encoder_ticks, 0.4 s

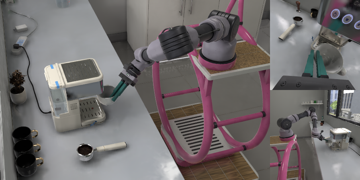R joints 50 73 -54 136 1 -101 -111, 232 -628 103, 28 -73 -63, -89 -44 12, 8. Camera 1573 -960 1191, -76 25 -60, 31 95 1
2613,2875,1432,3599,2056,894,786,8

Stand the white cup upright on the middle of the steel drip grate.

2603,2897,1409,3503,2016,980,817,0
